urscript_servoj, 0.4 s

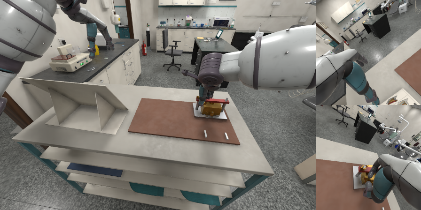R joints 141 29 -118 107 66 -74 105, 768 -59 121, 0 1 -100, 93 -37 -1, 5, tips 24 38 134, 27 72 136, 9 55 81. L joints 96 61 -29 100 66 -98 23, 736 460 348, 0 0 -100, -100 0 0, 119, tips 21 14 152, 30 -130 154, 6 -130 154. Torso joints 423. Camera 223 25 506, 75 22 -63, 29 -96 0
servoj([2.4598, 0.5115, -2.0624, 1.8746, 1.1594, -1.2968, 1.8316]) # right
rq_move(244) # right
set_thumb([0.024, 0.038, 0.134]) # right
set_index([0.027, 0.072, 0.136]) # right
set_middle([0.009, 0.055, 0.081]) # right
servoj([1.6786, 1.0604, -0.5121, 1.7398, 1.1538, -1.7181, 0.3977]) # left
rq_move(0) # left
set_thumb([0.021, 0.014, 0.152]) # left
set_index([0.030, -0.130, 0.154]) # left
set_middle([0.006, -0.130, 0.154]) # left
set_torso([0.423])

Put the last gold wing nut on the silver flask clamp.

servoj([2.4750, 0.5735, -2.0881, 1.7359, 1.2148, -1.3535, 1.8181]) # right
rq_move(255) # right
set_thumb([0.024, 0.043, 0.132]) # right
set_index([0.028, 0.067, 0.134]) # right
servoj([1.6769, 1.0604, -0.5130, 1.7396, 1.1531, -1.7174, 0.3975]) # left
set_torso([0.424])
